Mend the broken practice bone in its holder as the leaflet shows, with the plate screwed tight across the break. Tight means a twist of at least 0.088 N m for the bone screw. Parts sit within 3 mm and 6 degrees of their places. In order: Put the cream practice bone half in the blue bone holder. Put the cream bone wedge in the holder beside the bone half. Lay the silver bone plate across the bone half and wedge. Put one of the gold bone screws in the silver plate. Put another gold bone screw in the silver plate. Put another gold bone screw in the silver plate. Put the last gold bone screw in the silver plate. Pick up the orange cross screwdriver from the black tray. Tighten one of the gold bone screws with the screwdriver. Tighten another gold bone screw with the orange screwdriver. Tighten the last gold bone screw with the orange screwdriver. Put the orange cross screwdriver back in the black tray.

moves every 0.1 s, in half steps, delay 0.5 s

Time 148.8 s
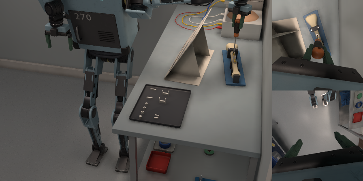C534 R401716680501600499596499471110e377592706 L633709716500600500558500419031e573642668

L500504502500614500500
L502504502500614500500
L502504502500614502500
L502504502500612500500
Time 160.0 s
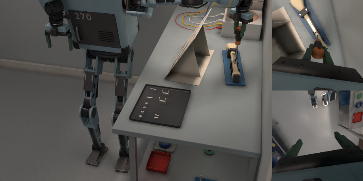C534 R401716680501600499596499471110e377592706 L629708691500600501543500410031e561640655

L500504502500618502500
L501504504500618502500
L503504504500618502500
L502504502500616502500
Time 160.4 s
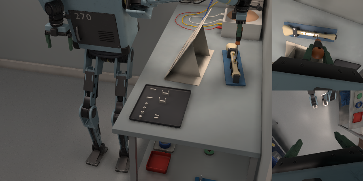C534 R401716680501600499596499471110e377592706 L629708691500600500457500410031e562635658

L502504502500616502500
L502504502500618500500
L502502502500610500500
L502498502502568500500
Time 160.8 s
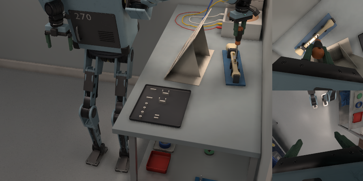C534 R401716680501600499596499471110e377592706 L630708691500600500403500477031e562630661

L502492500502518500500e496506491
L500492500500464500500e495524474
L498496500500426500500
L498498500500406500500
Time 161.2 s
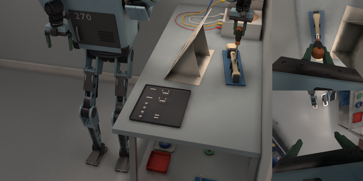C534 R401716680501600499596499471110e377592706 L630708691500600500419500559031e563624666

L498500500500396498500
L498500500500390498500
L498500498500390500500
L498500498500392500500
